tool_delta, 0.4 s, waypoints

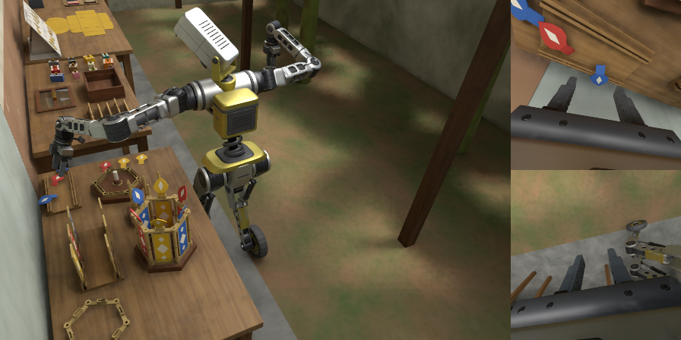R 132 937 2059, 0 100 0, 42 0 -91, 39. L -770 1101 1298, -28 91 -31, 66 -6 -75, 62. Base. Camera 1233, 3 63 77, 100 -5 0

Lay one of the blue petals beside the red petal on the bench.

R500500500 L479509509492495468499 B500500500
